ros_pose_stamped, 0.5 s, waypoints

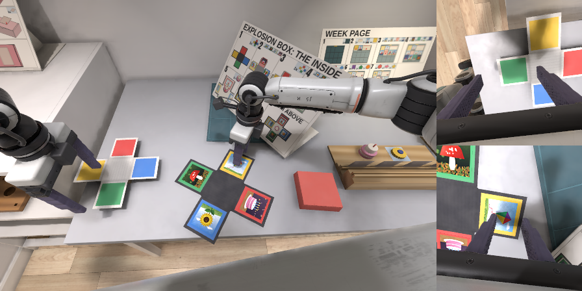R 473 -146 29, -4 4 -100, 80 -60 -5, 50. L 398 278 116, 0 0 -100, 99 -11 0, 108. Base. Head -10 54. Camera 142 -13 564, 58 -10 -81, -17 -98 0
right_pose: {position: {x: 0.4734, y: -0.1458, z: 0.0294}, orientation: {x: -0.893, y: -0.448, z: 0.011, w: 0.025}}
right_gripper: {position: 0.0500}
left_pose: {position: {x: 0.3979, y: 0.2779, z: 0.1162}, orientation: {x: 0.746, y: 0.666, z: -0.001, w: 0.002}}
left_gripper: {position: 0.1082}
base: {forward: 0.0000, left: 0.0000, turn_left: 0.000}
head: {pan: -0.173, tilt: 0.941}

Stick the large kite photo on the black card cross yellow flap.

right_pose: {position: {x: 0.4654, y: -0.1409, z: 0.0248}, orientation: {x: -0.894, y: -0.448, z: 0.001, w: 0.008}}
right_gripper: {position: 0.0470}
left_pose: {position: {x: 0.3978, y: 0.2779, z: 0.1164}, orientation: {x: 0.746, y: 0.666, z: -0.001, w: 0.002}}
head: {pan: -0.173, tilt: 0.940}
